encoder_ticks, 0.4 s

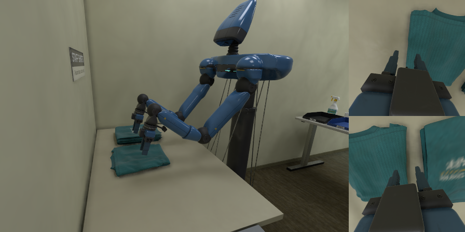R joints -6 34 92 -2 -111 5, 648 -162 134, 26 0 -97, 0 -100 0, 45. L joints -7 34 92 -2 -111 5, 649 157 133, 26 0 -97, -1 -100 0, 45. Torso joints 588. Base. Camera 806 1026 571, -34 -90 -27, -94 34 3
1979,2437,3094,2027,784,2110,45,1974,2438,3090,2029,785,2109,45,588,0,0,2048

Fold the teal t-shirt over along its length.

1983,2445,3067,2037,798,2112,48,1977,2446,3065,2036,801,2111,48,588,0,0,2048
